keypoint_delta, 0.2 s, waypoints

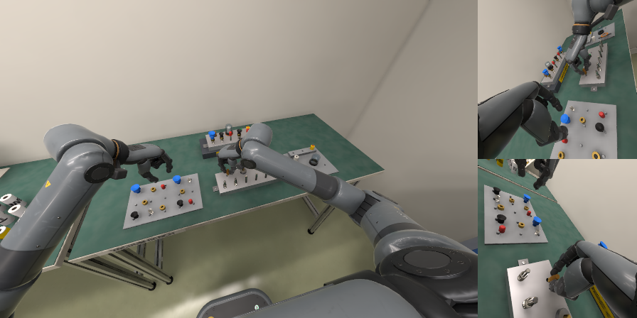R -44 478 418, -3 100 0, -84 -2 55, 1, tips 16 33 123, 24 56 125, 6 44 64, -13 42 57. L -249 391 328, 2 100 3, -47 4 -88, 17, tips 17 -23 123, 26 -70 125, 6 -44 75, -13 -40 66. Base. Head -14 45. Camera 533, 0 71 71, 100 0 0

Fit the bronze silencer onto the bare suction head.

R495504500501500503508501498t503508498i499493497m500500500r500500500 L500500500t500501500i500501500m500499499r500500499 B500500500
